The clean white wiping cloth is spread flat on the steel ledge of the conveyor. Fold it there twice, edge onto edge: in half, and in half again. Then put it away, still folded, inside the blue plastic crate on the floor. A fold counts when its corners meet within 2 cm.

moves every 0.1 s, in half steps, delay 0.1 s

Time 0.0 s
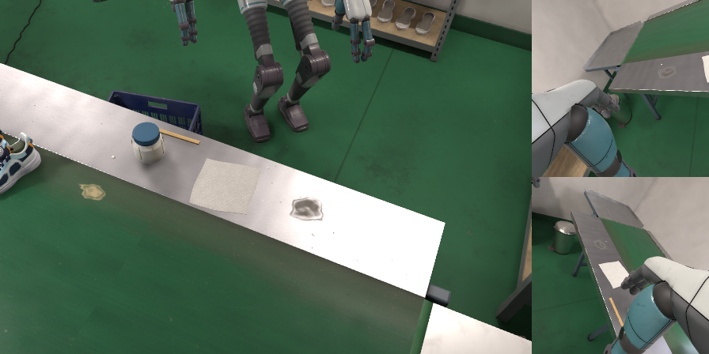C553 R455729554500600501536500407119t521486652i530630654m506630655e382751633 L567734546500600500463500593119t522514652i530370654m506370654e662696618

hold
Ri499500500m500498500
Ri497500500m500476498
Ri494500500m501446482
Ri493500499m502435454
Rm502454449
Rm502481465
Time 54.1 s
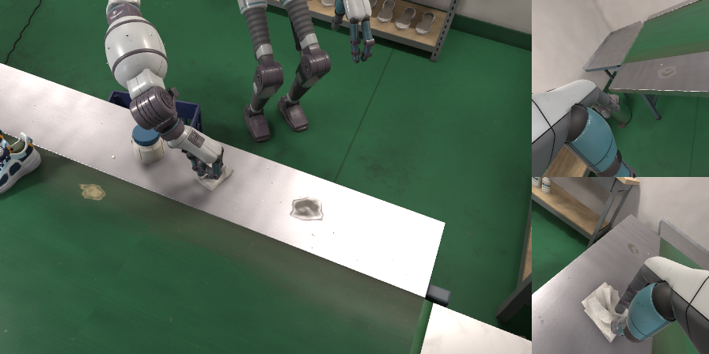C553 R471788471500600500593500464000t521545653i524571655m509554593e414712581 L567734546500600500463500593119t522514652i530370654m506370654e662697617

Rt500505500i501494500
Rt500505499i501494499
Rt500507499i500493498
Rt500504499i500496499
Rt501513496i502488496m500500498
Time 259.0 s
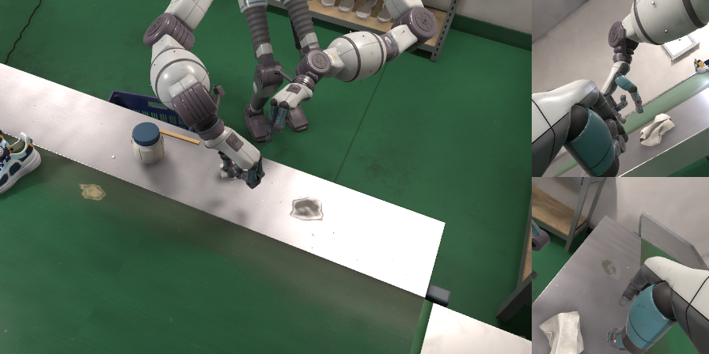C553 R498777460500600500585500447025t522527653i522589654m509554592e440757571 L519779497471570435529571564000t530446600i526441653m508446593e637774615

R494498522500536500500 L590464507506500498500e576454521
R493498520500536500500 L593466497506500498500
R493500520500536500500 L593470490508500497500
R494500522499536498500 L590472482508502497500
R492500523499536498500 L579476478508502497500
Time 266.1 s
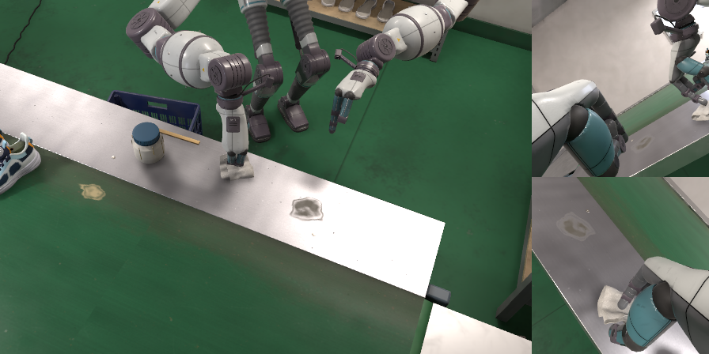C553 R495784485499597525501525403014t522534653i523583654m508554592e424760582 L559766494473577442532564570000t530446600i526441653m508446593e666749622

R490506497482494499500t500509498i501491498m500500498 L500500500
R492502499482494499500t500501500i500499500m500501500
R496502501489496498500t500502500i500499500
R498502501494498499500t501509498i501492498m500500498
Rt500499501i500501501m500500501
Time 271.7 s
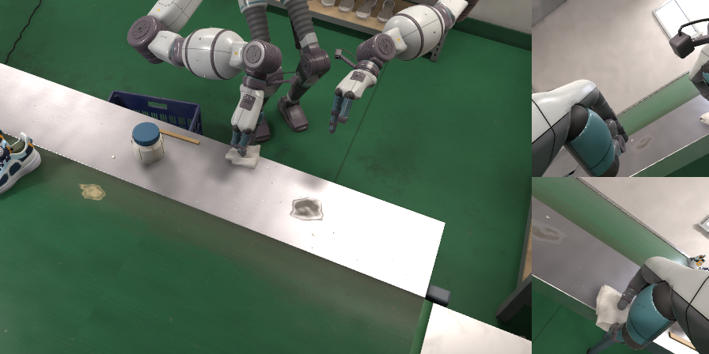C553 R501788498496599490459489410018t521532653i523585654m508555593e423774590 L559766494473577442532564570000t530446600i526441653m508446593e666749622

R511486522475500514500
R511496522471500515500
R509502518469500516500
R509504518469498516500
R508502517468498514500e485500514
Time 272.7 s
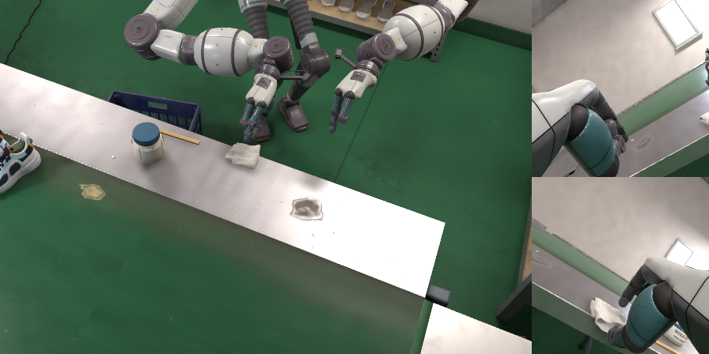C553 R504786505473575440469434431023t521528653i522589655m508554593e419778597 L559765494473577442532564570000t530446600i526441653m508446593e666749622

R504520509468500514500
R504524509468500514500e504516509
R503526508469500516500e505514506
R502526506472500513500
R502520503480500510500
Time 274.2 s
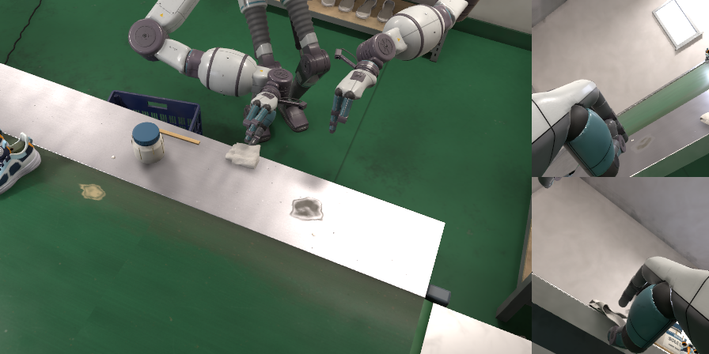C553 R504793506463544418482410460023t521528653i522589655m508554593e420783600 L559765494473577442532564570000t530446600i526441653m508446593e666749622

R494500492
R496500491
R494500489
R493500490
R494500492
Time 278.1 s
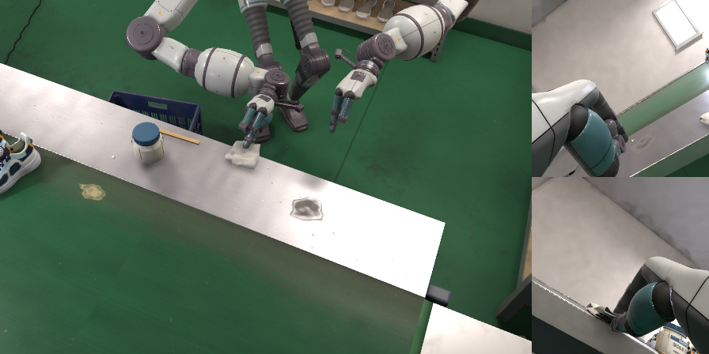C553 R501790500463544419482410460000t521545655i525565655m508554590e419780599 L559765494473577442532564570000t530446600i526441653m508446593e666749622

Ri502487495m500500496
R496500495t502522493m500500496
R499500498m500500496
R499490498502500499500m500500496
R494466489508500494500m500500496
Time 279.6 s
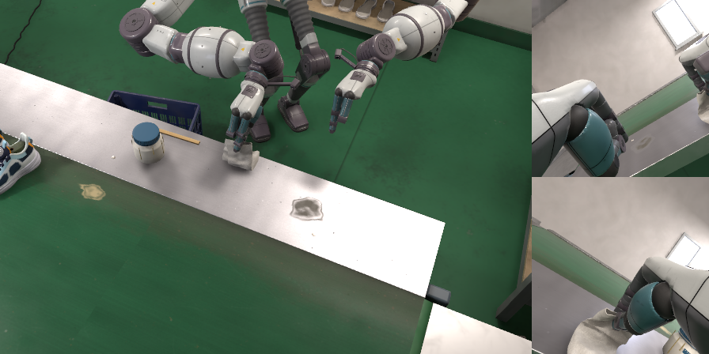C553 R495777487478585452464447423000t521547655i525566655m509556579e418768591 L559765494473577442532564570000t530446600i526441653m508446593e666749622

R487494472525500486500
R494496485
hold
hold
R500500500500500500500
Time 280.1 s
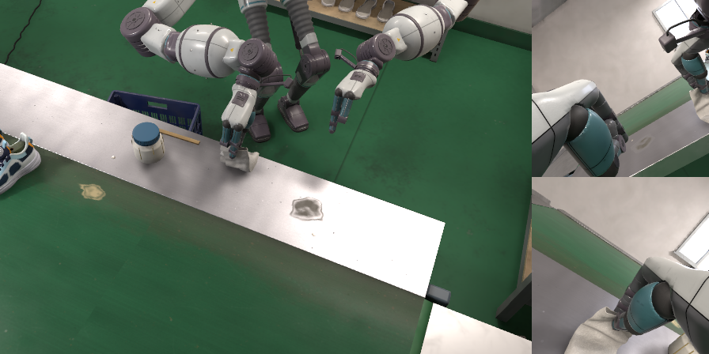C553 R492776482485594468461465415000t521547655i525566655m509556579e420765588 L559765494473577442532564570000t530446600i526441653m508446593e666749622

R500500500
R500492500
R501478502503500498500
R502466503506500498500
R502462503508498497500
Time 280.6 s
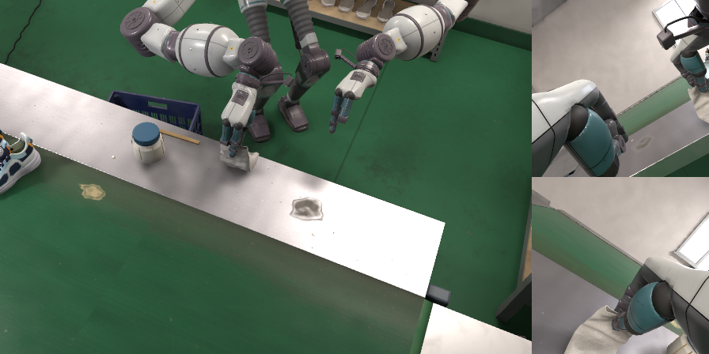C553 R492773482486594470461467414000t521547655i525566655m509556579e421764587 L559765494473577442532564570000t530446600i526441653m508446593e666749622

R504462505508498497500
R502460506508500497500
R505458506509500496500
R504460509509500496500
R506464511509500496500
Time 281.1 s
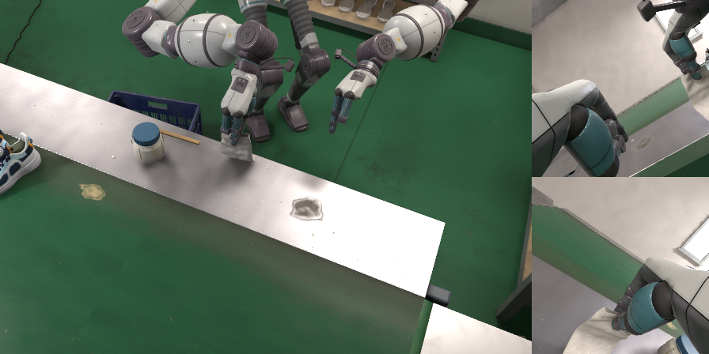C553 R493763483489597476461474412000t521547655i525566655m509556579e423761584 L559765494473577442532564570000t530446600i526441653m508446593e666749622

R506468511508500497500e508484487
R503476508506500498500
hold
hold
hold
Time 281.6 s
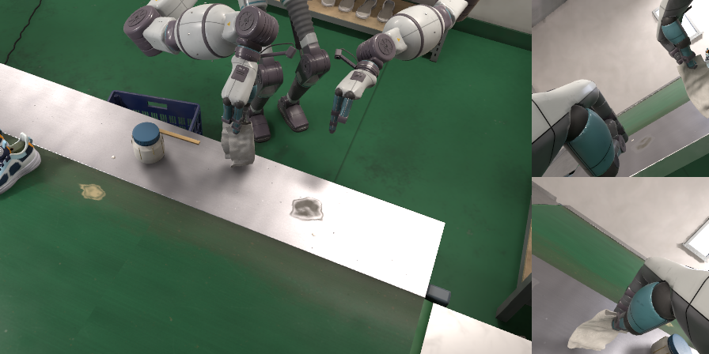C553 R494756486492598482460480411000t521547655i525566655m509556579e425758581 L559765494473577442532564570000t530446600i526441653m508446593e666749622

R500500500
hold
hold
hold
hold
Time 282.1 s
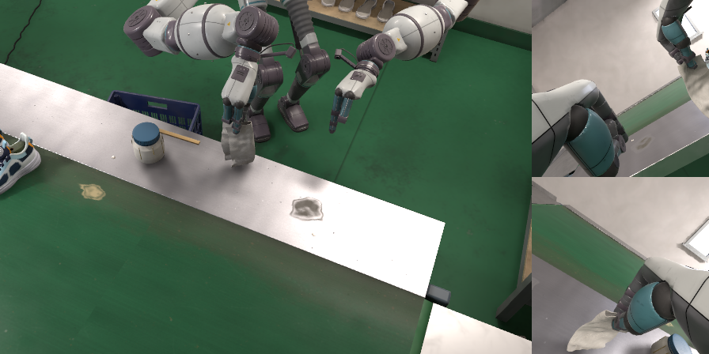C553 R494756486492598482460480411000t521547655i525566655m509556579e425758581 L559765494473577442532564570000t530446600i526441653m508446593e666749622

hold
hold
hold
hold
hold
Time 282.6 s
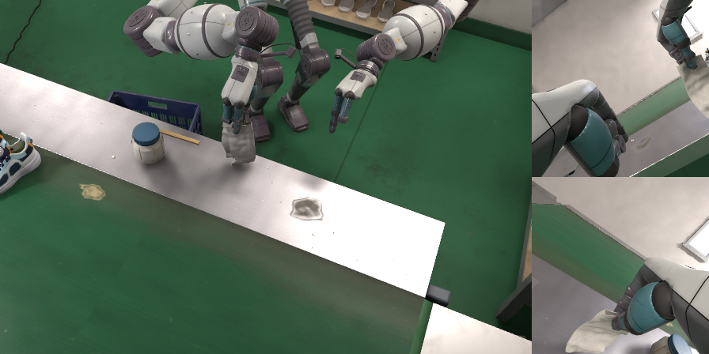C553 R494756486492598482460480411000t521547655i525566655m509556579e425758581 L559765494473577442532564570000t530446600i526441653m508446593e666749622

hold
hold
hold
hold
hold
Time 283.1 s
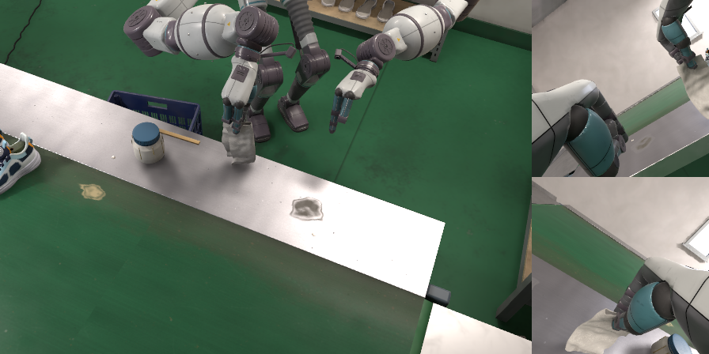C553 R494756486492598482460480411000t521547655i525566655m509556579e425758581 L559765494473577442532564570000t530446600i526441653m508446593e666749622

hold
hold
hold
R495514486503502498500
R488530474508502497500
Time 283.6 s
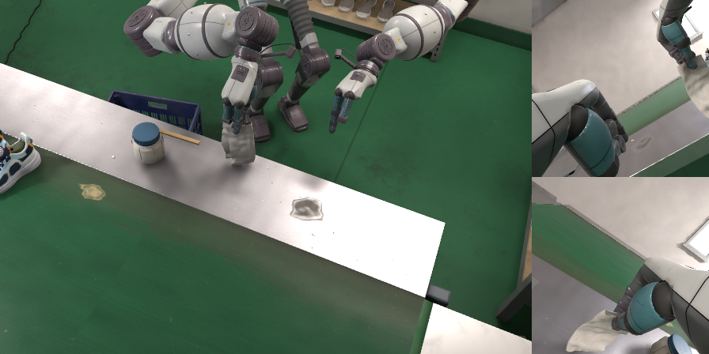C553 R494756486492598482460480411000t521547655i525566655m509556579e425758581 L559765494473577442532564570000t530446600i526441653m508446593e666749622

R485538466509500496500
R483538465509500496500
R483538465509500496500
R482536463509500496500
R482536463509500496500
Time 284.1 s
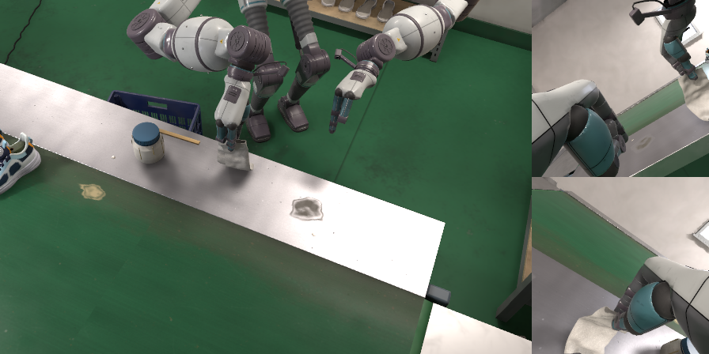C553 R490767477496600491459491409000t521547655i525566655m509556579e428761580 L559765494473577442532564570000t530446600i526441653m508446593e666749622

R482538463509500496500
R484538462508500494500
R481536462508500494500e511498492
R482536463509500496500
R482536463509500496500
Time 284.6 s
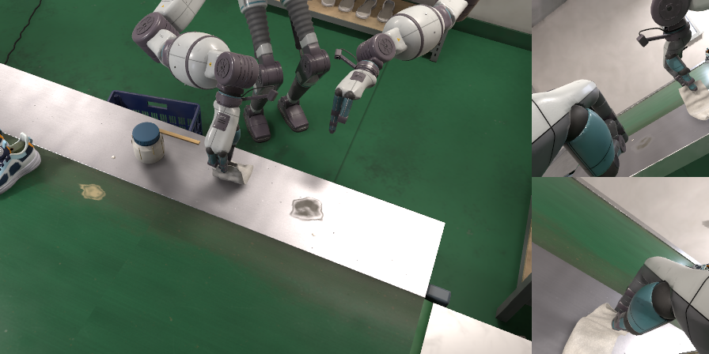C553 R486777467501600502458502409000t521547655i525566655m509556579e432762577 L559765494473577442532564570000t530446600i526441653m508446593e666749622

R485540464509500496500
R483538465511500494500
R485536466511500494500
R487532472509500496500
R494518485
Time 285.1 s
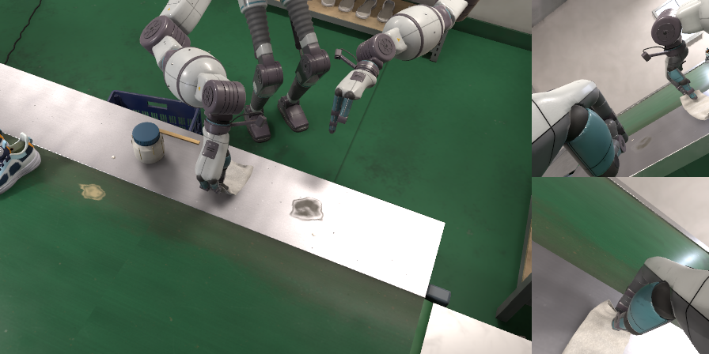C553 R482787458505599513459514410000t520547655i525566655m509556579e439762573 L559766494473577442532564570000t530446600i526441653m508446593e666749622

hold
hold
R498500501
hold
hold
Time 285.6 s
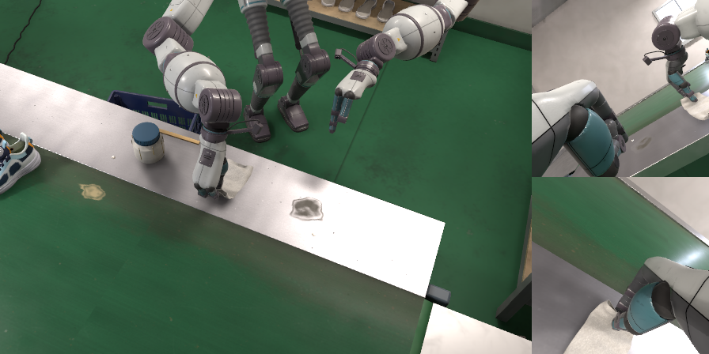C553 R481789456506599514459515410000t520547655i525566655m509556579e439762573 L559765494473577442532564570000t530446600i526441653m508446593e666749622

hold
R499500498
hold
hold
hold
Rt502516495i502488496m500499501
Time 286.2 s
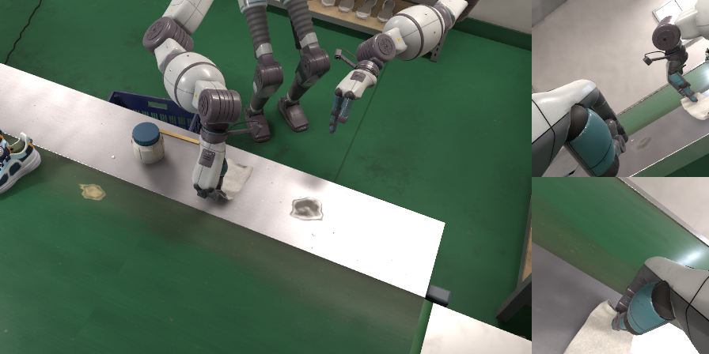C553 R481789456506599514459515410000t520547655i525566655m509556579e439762573 L559766494473577442532564570000t530446600i526441653m508446593e666749622

Rt501505497i500498499m500499506
Rt501493498i499510500m500501509
Rt501488499i498513500m500499511
Rt501487499i498515499m500499508
Rt500493500i499507500m500500503
Rt500498500i500502500m500500502
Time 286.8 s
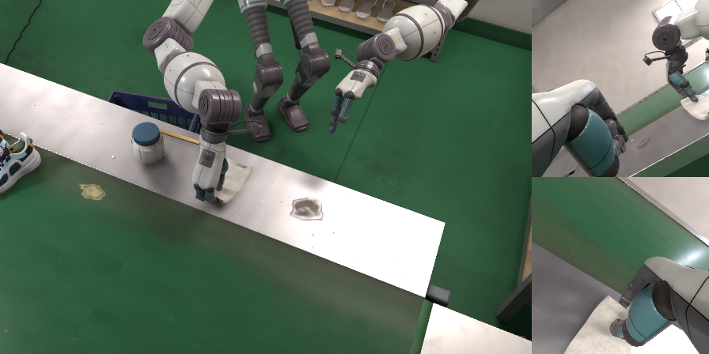C553 R481789456506599513459515410009t521537653i523579655m509555591e439762573 L559765494473577442532564570000t530446600i526441653m508446593e666749622

hold
hold
hold
R500490500
R499472498498500501500
R500462500494496502500
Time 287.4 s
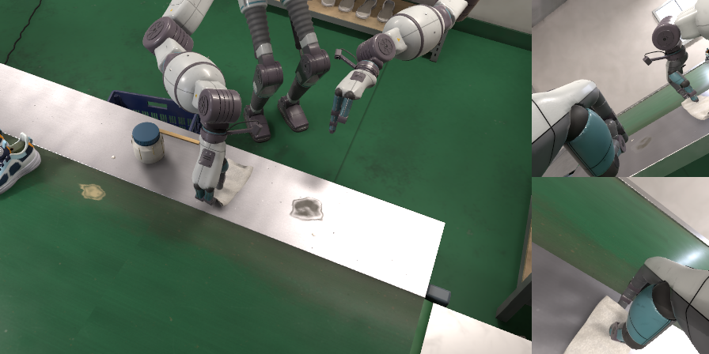C553 R481787456506599513459515410012t521535653i523581655m509555593e439761573 L559766494473577442532564570000t530446600i526441653m508446593e666749622

R505462504491486502500
R507472510488476501500
R511486514490470503500
R512496516493466500500e464500522
R514498515494464499500e466498521
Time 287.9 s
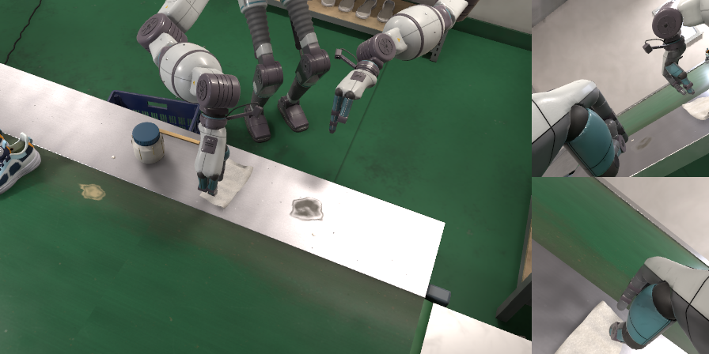C553 R483780458502600505477506403012t521535653i523581655m509555593e432760577 L559765494473577442532564570000t530446600i526441653m508446593e666749622

R512498516494464499500e468500521
R512498516494464499500
R509498516496464501500
R511500514497464500500
R510500513496464498500
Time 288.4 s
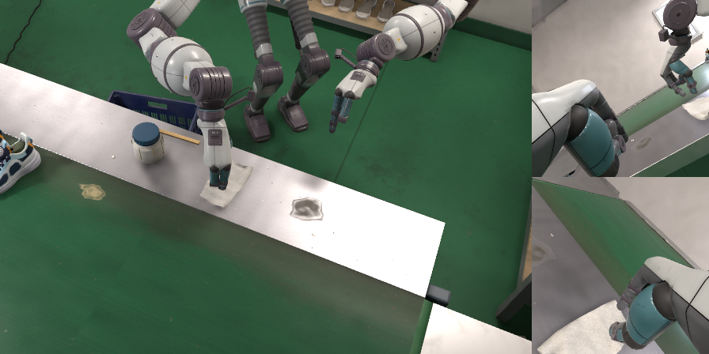C553 R486780462499600501511501401012t521535653i523581655m509555593e425760582 L559765494473577442532564570000t530446600i526441653m508446593e666749622

R507502512497464500500
R507502512499464498500
R507502510499464498500
R507504510499464498500
R507506510499464498500
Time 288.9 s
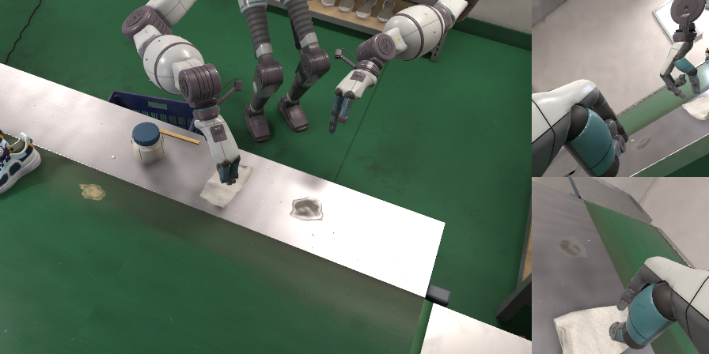C553 R488780465500600498544498410012t521535653i523581655m509555593e422760584 L559765494473577442532564570000t530446600i526441653m508446593e666749622

R507508510499464498500
R506506511499464498500
R506506511500464497500
R506508508502464499500
R506510508502464499500
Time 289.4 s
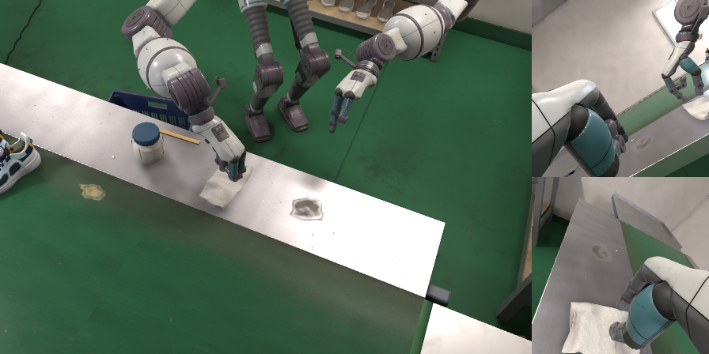C553 R490782468502600497572497431012t521535653i523581655m509555593e423761583 L559765494473577442532564570000t530446600i526441653m508446593e666749622

R506512508502464499500
R505512506503466500500e518494484
R504510505503470500500
R502504503502478499500
R501502502
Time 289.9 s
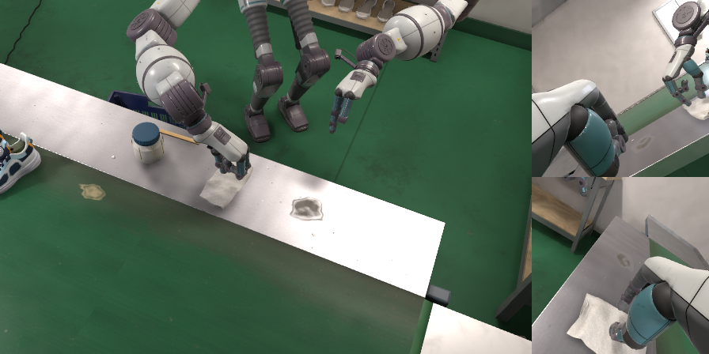C553 R491785470503600498590497457012t521535653i523581655m509555593e428761580 L559766494473577442532564570000t530446600i526441653m508446593e666749622

R500500500
hold
hold
R500502500
R499508498501502502500
R496510498501504502500
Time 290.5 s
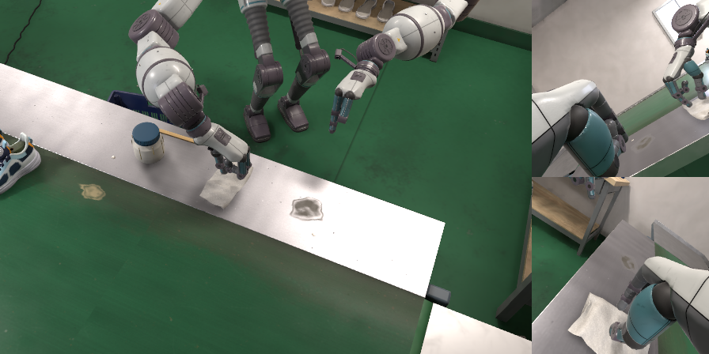C553 R492786470503600499591497458012t521535653i523581655m509555593e428761580 L559765494473577442532564570000t530446600i526441653m508446593e666749622

R497512500
R497512500498502501500
R497510500498504501500
R496510498501506502500
R496510498501506502500
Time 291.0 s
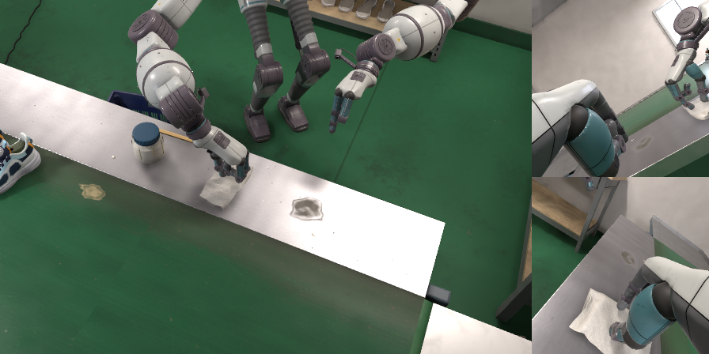C553 R490788470501600499589498455012t521535653i523581655m509555593e427762581 L559765494473577442532564570000t530446600i526441653m508446593e666749622

R499510498
R497510500
R500510500
R500510500
R500510500
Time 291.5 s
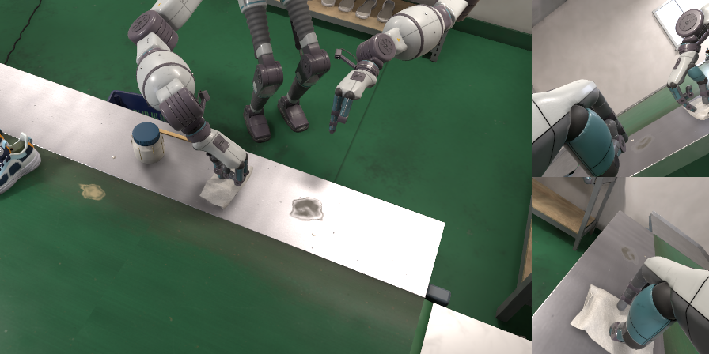C553 R490791470501600499588499453012t521535653i523581655m509555593e427762581 L559765494473577442532564570000t530446600i526441653m508446593e666749622

R500500500t500501500
hold
hold
hold
hold
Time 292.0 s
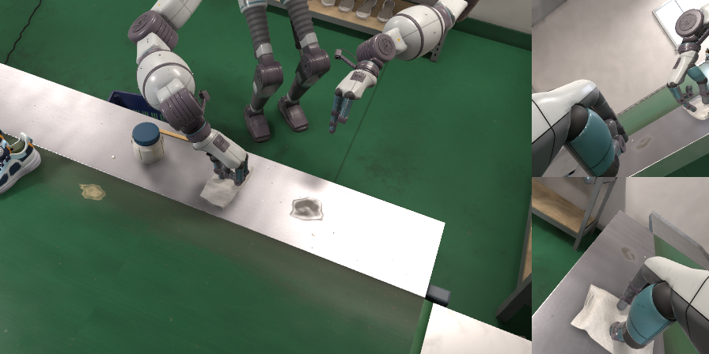C553 R490791470501600499588499453011t521536653i523581655m509555593e427762581 L559765494473577442532564570000t530446600i526441653m508446593e666749622

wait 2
R500502500
R500504500500506500500t501499500
R501504502500516500500
R502504503500526500500
R504504505499530498500
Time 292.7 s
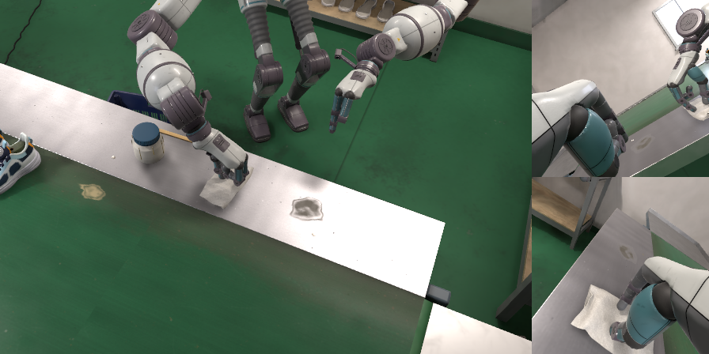C553 R490791470501600499586499449011t521536653i523581655m509555593e426763582 L559765494473577442532564570000t530446600i526441653m508446593e666749622

R503504508499530498500
R503504508499532498500
R505504506499532498500
R503504508500530500500
R504504509500530500500
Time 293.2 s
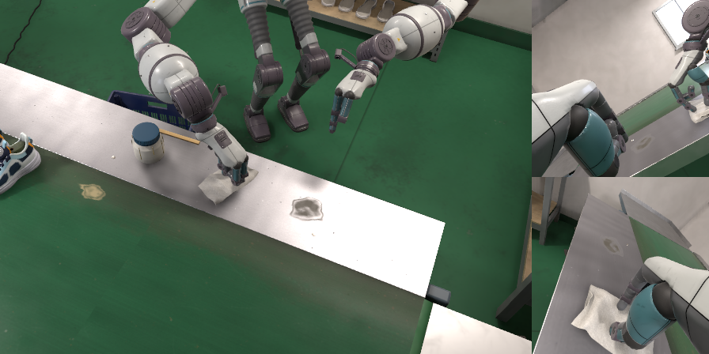C553 R491791472501600498565498424011t521536653i523581655m509555593e420764587 L559765494473577442532564570000t530446600i526441653m508446593e666749622

R506504511499532498500
R506504511499532498500
R506504511500532500500t500499501
R507504510500532500500
R507506512500532500500
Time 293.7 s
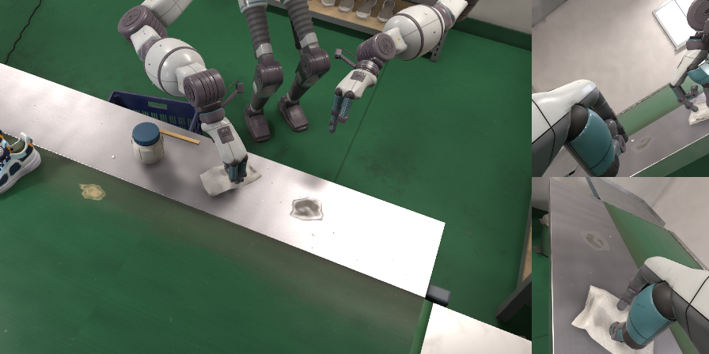C553 R492791474501600498543498410011t521536653i523581655m509555593e418765590 L559765494473577442532564570000t530446600i526441653m508446593e666749622

R508506514500530500500
R508506514500530500500
R508506514500532500500t501498500
R509506516500532500500
R510504517500532500500
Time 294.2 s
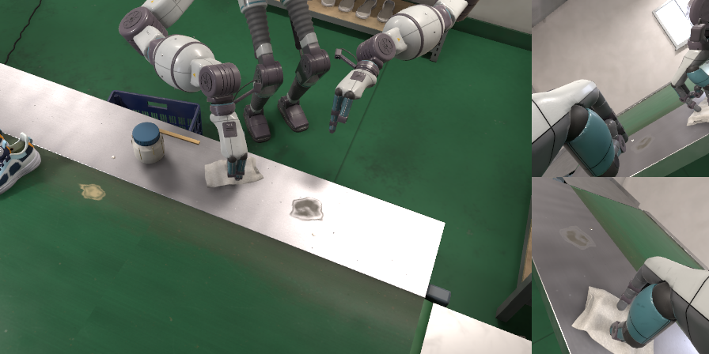C553 R494791478501600498512498401011t521537653i523581655m509555593e419767590 L559765494473577442532564570000t530446600i526441653m508446593e666749622

R510504520500532500500
R511506522498530501500t502498501
R511506522500530503500
R512506523501532502500
R514506525501532502500t501497500
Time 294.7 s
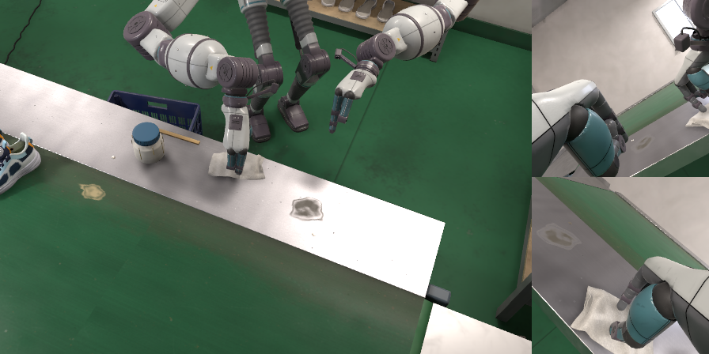C553 R497790483500600497483497402011t522536654i523581655m509555593e423771589 L559765494473577442532564570000t530446600i526441653m508446593e666749622

R512506526501530502500t500497500
R515506526501530502500
R511506522501524502500
hold
hold
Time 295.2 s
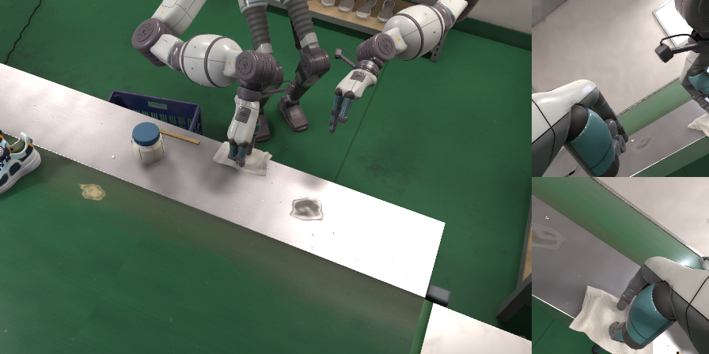C553 R500791490500600498459498409011t522536653i523581655m509555593e428775587 L559765494473577442532564570000t530446600i526441653m508446593e666749622

Rt499497501
hold
R502498503498500501500t499494501i499503500
R502480506495502504500t499494500
R502470513489502508500t500495500
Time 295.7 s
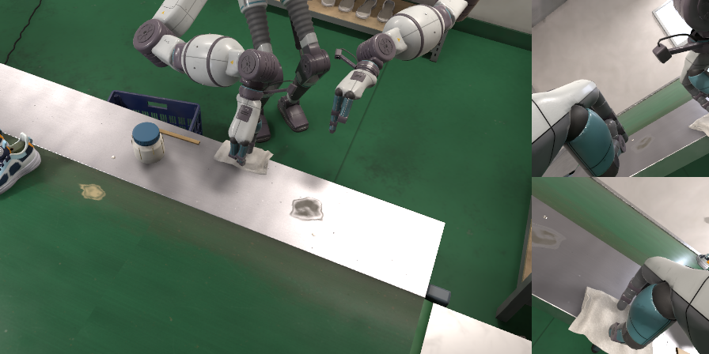C553 R500790490499600497459497409016t521532654i523582655m509555593e428775587 L559766494473577442532564570000t530446600i526441653m508446593e666749622

R507476522478500514500t500500499
R513490530472500516500t500502500
R516498531469500516500t500503500
R515502529468500514500
R513502528470500513500
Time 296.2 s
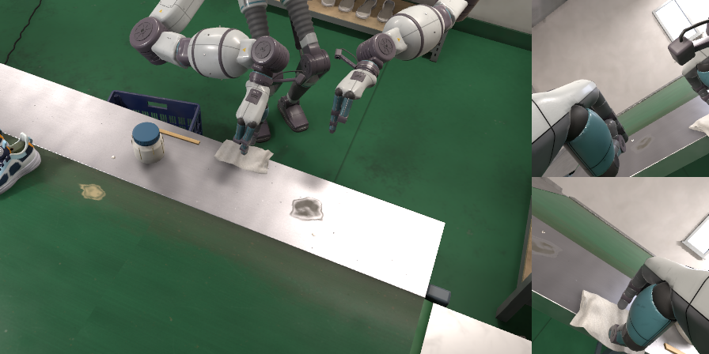C553 R503785496486595471460468414016t521532653i523583655m509555593e424775591 L559766494473577442532564570000t530446600i526441653m508446593e666749622

R512504526470500513500e486504515
R512504523469500516500
R511506522469500516500
R509510518469500516500
R508510517469500516500
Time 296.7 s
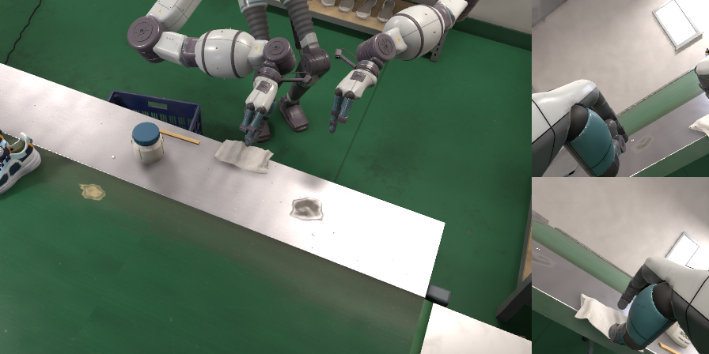C553 R505785502474579445467439428016t521533653i523583655m509555593e422778595 L559766494473577442532564570000t530446600i526441653m508446593e666749622

R506512515469500516500
R505516514468500514500
R505518514468500514500
R505522514469500516500e502512509
R506526511469500516500
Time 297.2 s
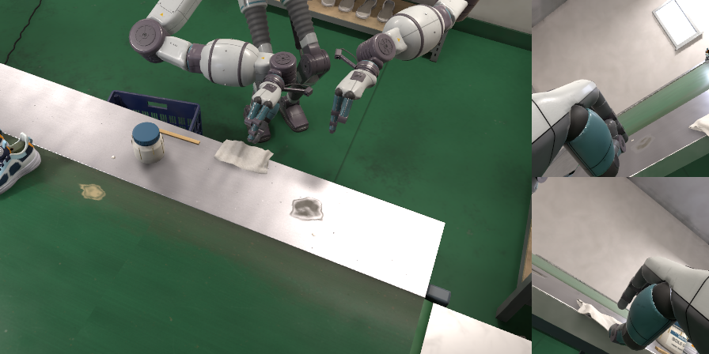C553 R506788505465556425476417449016t521533653i523583655m509555593e422782598 L559765494473577442532564570000t530446600i526441653m508446593e666749622

R504532505474500512500
R498536494485500506500
R494530489
R495514494498500501500
hold
